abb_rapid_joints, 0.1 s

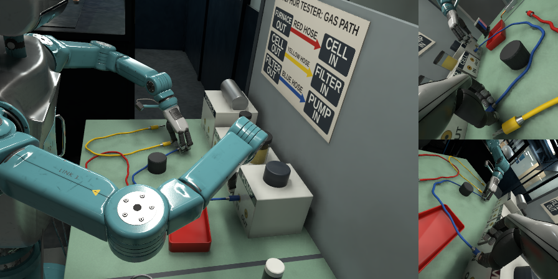R joints 91 39 -71 84 100 -69 -48, 593 -142 114, 16 -1 -99, 8 100 0, 30, tips 15 24 124, 21 69 125, 4 69 125. L joints 75 58 -75 113 70 -47 -8, 521 183 16, 16 3 -99, -49 87 -5, 21, tips 14 -28 124, 21 -64 126, 4 -65 125. Torso joints 205. Base. Camera 325 -806 656, 25 82 -51, 97 -22 11
T_ROB_R: MoveAbsJ [91.3,38.9,-70.5,83.7,99.7,-68.7,-47.9], vmax, fine, tool0;
T_ROB_R: g_MoveTo 30.1;
T_ROB_R: Set_thumb [15.3,24.2,124.1];
T_ROB_R: Set_index [20.9,69.4,125.4];
T_ROB_R: Set_middle [3.8,69.1,125.2];
T_ROB_L: MoveAbsJ [75.4,58.3,-75.0,113.4,70.2,-47.0,-8.3], vmax, fine, tool0;
T_ROB_L: g_MoveTo 21.0;
T_ROB_L: Set_thumb [14.3,-28.2,124.5];
T_ROB_L: Set_index [21.0,-63.9,125.6];
T_ROB_L: Set_middle [4.3,-64.6,125.2];
Set_torso [204.8];
Set_base [0.0,0.0,0.0];

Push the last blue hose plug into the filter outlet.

T_ROB_R: MoveAbsJ [91.4,38.9,-70.5,83.7,99.7,-68.7,-47.9], vmax, fine, tool0;
T_ROB_R: g_MoveTo 30.2;
T_ROB_R: Set_thumb [15.4,24.0,124.1];
T_ROB_R: Set_index [20.9,69.2,125.4];
T_ROB_R: Set_middle [3.7,69.3,125.3];
T_ROB_L: MoveAbsJ [75.2,58.3,-75.0,113.3,70.1,-46.7,-8.4], vmax, fine, tool0;
T_ROB_L: g_MoveTo 12.1;
T_ROB_L: Set_thumb [15.3,-33.1,124.5];
T_ROB_L: Set_index [21.0,-58.1,125.6];
T_ROB_L: Set_middle [4.3,-59.7,125.2];
Set_base [0.2,0.0,0.0];
